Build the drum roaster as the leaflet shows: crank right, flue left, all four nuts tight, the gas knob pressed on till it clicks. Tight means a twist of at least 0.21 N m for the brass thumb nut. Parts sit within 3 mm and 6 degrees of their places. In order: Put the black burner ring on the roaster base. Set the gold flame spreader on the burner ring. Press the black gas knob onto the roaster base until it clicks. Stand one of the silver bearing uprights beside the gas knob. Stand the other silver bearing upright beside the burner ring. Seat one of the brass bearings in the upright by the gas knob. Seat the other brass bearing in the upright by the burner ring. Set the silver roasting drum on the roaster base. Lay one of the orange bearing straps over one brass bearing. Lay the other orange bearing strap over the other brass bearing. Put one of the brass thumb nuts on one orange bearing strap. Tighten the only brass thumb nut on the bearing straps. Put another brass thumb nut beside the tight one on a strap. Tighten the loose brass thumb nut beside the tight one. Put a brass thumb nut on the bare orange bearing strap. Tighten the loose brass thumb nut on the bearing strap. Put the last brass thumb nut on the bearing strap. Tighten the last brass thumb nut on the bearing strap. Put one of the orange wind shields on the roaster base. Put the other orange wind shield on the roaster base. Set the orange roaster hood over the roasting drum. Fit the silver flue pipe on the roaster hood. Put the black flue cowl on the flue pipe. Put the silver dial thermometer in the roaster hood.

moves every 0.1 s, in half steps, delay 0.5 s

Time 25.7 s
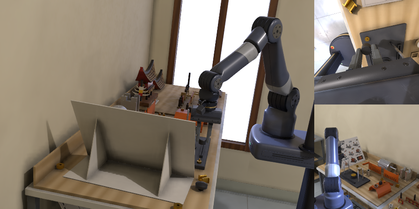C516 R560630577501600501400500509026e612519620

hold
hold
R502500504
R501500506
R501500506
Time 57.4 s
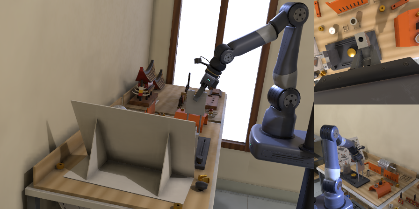C516 R555602641460591507518500598020e647500653

R504504501
R503504505
R503506505
R502508504
R502512501
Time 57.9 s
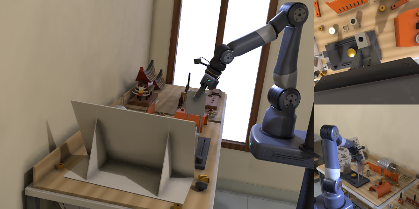C516 R555602641460591508518500598020e647501653

R502516501
R502498501500500500500
hold
hold
hold
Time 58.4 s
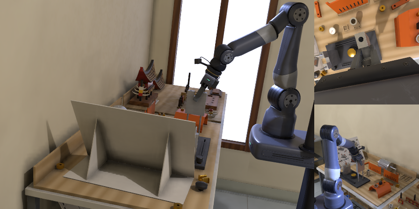C516 R555602641460591507518501598020e647500653

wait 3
R502498501
hold
R503500503
R502500504501500498500
R499500502
